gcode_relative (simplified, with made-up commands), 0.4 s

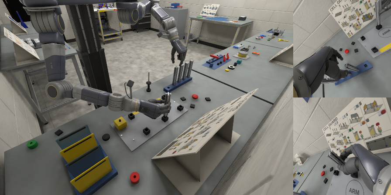R 554 84 134, 1 96 -27, 100 -2 -1, 13, tips 15 33 124, 23 61 125, 8 62 125, -10 43 56, -22 41 51. L 365 373 194, 0 0 -100, -100 -1 0, 25, tips 15 -19 124, 15 -75 126, 7 -44 74, -10 -40 66, -21 -39 59. Base. Camera 875 -306 568, -60 50 -63, 64 77 0

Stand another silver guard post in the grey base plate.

T1 G91 G1 X-0.1 Y0.1 Z-10.6 A0.0 B0.0 C0.0 S0.1
T1 M100 (index) 0.6 1.0 0.6
T1 M100 (middle) -0.3 -0.3 0.8
T2 G91 G1 X0.0 Y0.0 Z0.0 A0.0 B0.0 C0.0 S24.9
